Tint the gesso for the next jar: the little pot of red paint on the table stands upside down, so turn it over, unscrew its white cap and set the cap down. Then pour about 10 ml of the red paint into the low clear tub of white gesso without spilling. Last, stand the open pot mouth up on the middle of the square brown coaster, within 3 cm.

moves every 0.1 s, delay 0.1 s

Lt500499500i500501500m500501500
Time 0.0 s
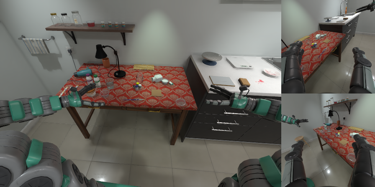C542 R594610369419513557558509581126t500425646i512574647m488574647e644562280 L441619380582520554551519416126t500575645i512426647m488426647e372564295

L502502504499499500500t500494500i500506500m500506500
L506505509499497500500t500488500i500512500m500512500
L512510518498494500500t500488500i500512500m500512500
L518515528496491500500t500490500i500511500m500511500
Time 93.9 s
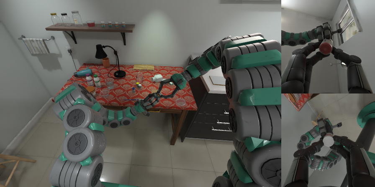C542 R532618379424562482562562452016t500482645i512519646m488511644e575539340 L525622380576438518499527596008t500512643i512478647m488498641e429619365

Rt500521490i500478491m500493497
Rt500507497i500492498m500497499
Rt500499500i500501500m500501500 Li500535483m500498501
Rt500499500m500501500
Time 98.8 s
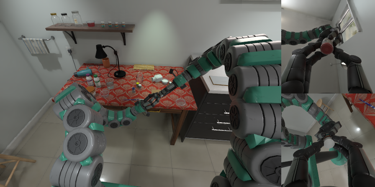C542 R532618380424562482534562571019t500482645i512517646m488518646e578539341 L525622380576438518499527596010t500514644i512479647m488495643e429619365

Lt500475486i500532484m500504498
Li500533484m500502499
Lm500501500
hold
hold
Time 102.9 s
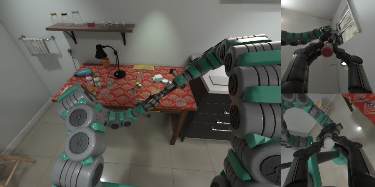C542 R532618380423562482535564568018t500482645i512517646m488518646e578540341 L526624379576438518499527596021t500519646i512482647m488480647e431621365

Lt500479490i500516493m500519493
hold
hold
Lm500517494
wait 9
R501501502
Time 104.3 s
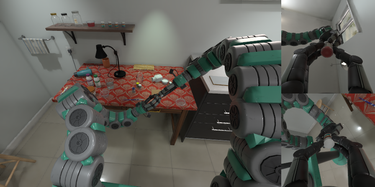C542 R532618380423562482535564568018t500482645i512517646m488518646e578540341 L526624379576438518499527596018t500517645i512483646m488482646e431621365

R501502503t500526488i500478490
R501502503
Lt500477489i500517493m500518493
Lt500474487i500519493m500520492
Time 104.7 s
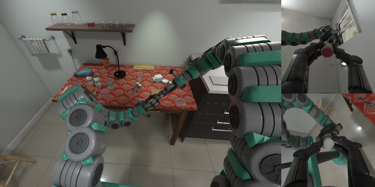C542 R532619380423561482535564568018t500481645i512516646m488518646e578540342 L526624379576438518499527596017t500518645i512484646m488483646e431621365

Lt500472485i500520491m500522490
hold
Lm500522491
hold
R501501502
R501502504
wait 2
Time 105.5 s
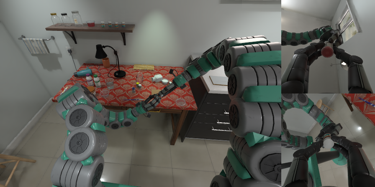C542 R532619381423561482535564568018t500481645i512516646m488517646e579541342 L526624379576438518499527596017t500518645i512484646m488484646e431621365

L500499498
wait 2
R501501503t500528486i500481491m500478490
R502502504
hold
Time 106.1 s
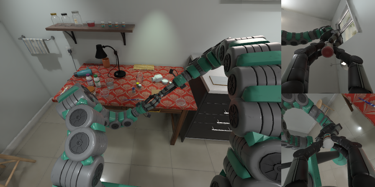C542 R532619381423561481535565568019t500481645i512515646m488517646e579541343 L526624380576438518499527596017t500518645i512485646m488484646e431621365

hold
R501501503
hold
hold
R501500500
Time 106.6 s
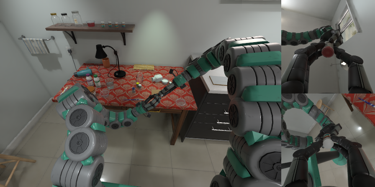C542 R533619381423561481535565568019t500480646i512515645m488516646e579541343 L526624380576438518499527596017t500519645i512485645m488485646e431621365

R500498498
R500499498
hold
hold
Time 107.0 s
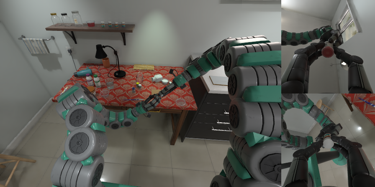C542 R532619381423561482535564568018t500480645i512515646m488516646e579540342 L526624379576438518499527596017t500519645i512485645m488484646e431621365

hold
R501500501506496501500
R501500500511492502500
R501500500509493501500 Lt500471485i500518492m500520491
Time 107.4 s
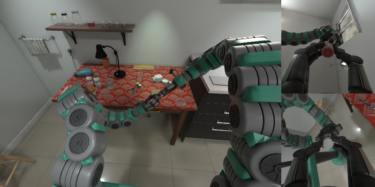C542 R532619381423561482532561573019t500480645i512515646m488516646e579540342 L526624379576438518499527596017t500519645i512485645m488484646e431621365

hold
hold
R501501501504497501500
R501501501508495502500
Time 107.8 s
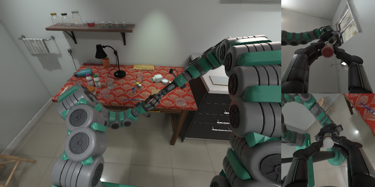C542 R533619380424562482528557577019t500481645i512516646m488516646e579540342 L526624379576438518499527596017t500519645i512485646m488484646e431621365

R501500501506496501500
R501500501503498500500
hold
hold
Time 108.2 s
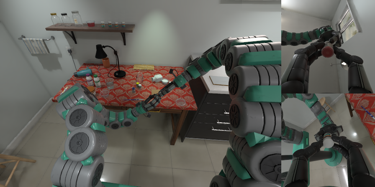C542 R533619380424562482523552582018t500481645i512516646m488516646e579540342 L526624379576438518499526596017t500518645i512485645m488484646e431621365

R501501502503498501500
R501501503505497501500
Rt500529486m500480491
R501501502502499500500
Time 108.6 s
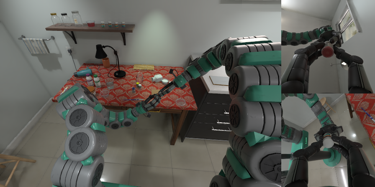C542 R533619381423562482520550584018t500481645i512516646m488516646e579540342 L526624379576438518499526596017t500519645i512485645m488484646e431621365

hold
hold
hold
R501500502504498500500
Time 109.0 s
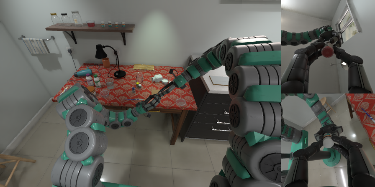C542 R533619381423562482520550584018t500481645i512516646m488516646e579540342 L526624379576438518498526596017t500519645i512485645m488484646e431621365

R501501502505496501500
R501501502504497501500
hold
hold
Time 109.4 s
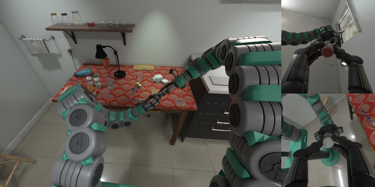C542 R533619381423561481516547587018t500481645i512516646m488515646e580541342 L526624379576438518498526596017t500519645i512485645m488484646e431621365

R501501502504498500500
R501501502506496501500
hold
hold
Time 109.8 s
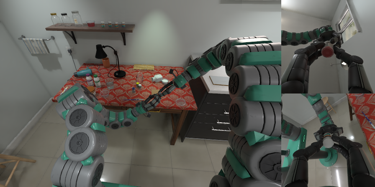C542 R533619381423561481513543589018t500481645i512516646m488515646e580541342 L526624379576438518498526596017t500519645i512485645m488484646e431621365

hold
R501501502504498500500
R501501502506497501500
R501500502505497501500
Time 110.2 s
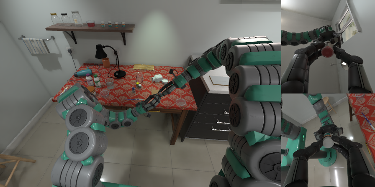C542 R533619381423562482512541590018t500481645i512516646m488515646e580541342 L526624379576438518498526596017t500519645i512485645m488484646e431621365

Lt500470484i500517493m500521491
hold
Li500515494
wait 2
R501500500496504498500
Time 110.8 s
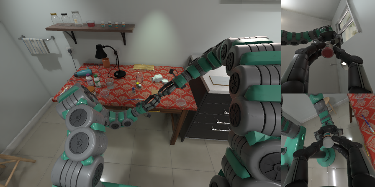C542 R533619381423561482509539591018t500481645i512516646m488515646e580540342 L526624379576438518499527596016t500518645i512487645m488483646e431621365

R500499498492507497500
hold
R501499500 Lt500471485m500523490
R501500500500501500500 Lt500474487i500514495m500521491
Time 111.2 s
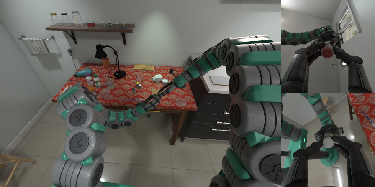C542 R532619380424562482516546588018t500481645i512517646m488516646e579540342 L526624379576438518499527596016t500518645i512486645m488483646e431621365

Lt500471485i500516493m500523490
Rt500523490i500484494m500485494
Rt500508497i500494498m500495498 Lt500474487i500514494m500521491
Rt500499500i500501500m500501500 Lt500471485i500516493m500523490
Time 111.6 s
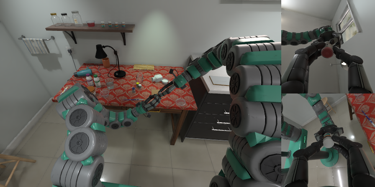C542 R532619380423561482516546587019t500481645i512517646m488516646e579540341 L526624379576438518499527596016t500518645i512486646m488483646e431621366

Rt500499500
Rt500498500i500501500m500501500 Lt500476489i500512495m500519492
Rt500498500i500502500m500502500 Lt500479491i500510497m500517494
Rt500495500i500506500m500507500 Li500510496m500518493
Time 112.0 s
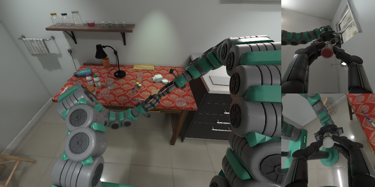C542 R533619380423562482516546587023t500478646i512519646m488518646e579540341 L526624379576438518499527596017t500518645i512486646m488482647e431621365

Rt500493500i500509500m500509500
Rt500495500i500507500m500507500
Rt500498500i500503500
Ri500501500
